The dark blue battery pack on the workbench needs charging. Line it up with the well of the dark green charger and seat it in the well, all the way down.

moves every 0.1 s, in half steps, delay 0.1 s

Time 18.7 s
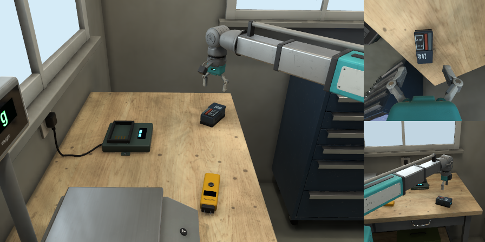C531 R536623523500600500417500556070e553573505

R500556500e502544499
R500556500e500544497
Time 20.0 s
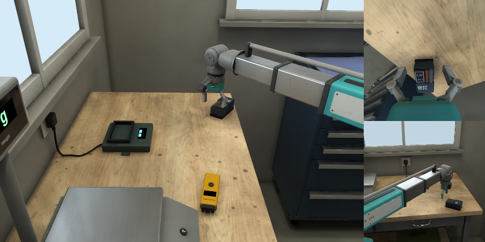C531 R537638524500600500417500556070e553590505

R545500564
R546500563
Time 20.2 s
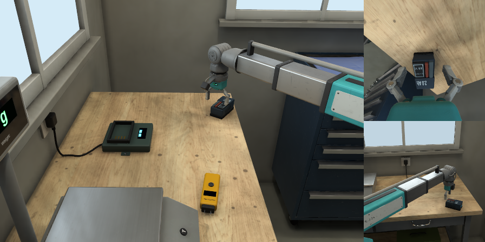C531 R541638530500600500417500556070e556590509

R537500547
R522500526
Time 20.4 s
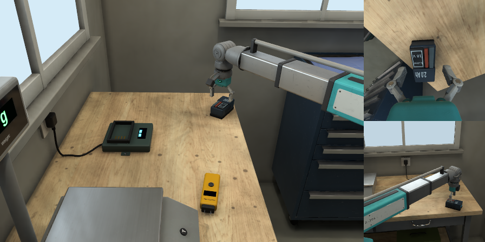C531 R545639537500600499417500556070e560590516

hold
hold
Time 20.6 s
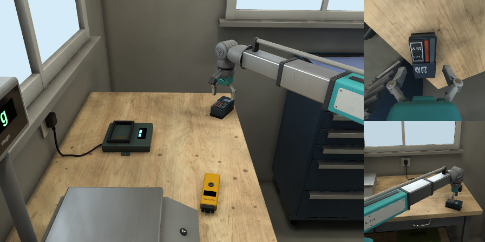C531 R547639539500600499417500556070e562590519

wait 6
R500502500
R500514500e502514499
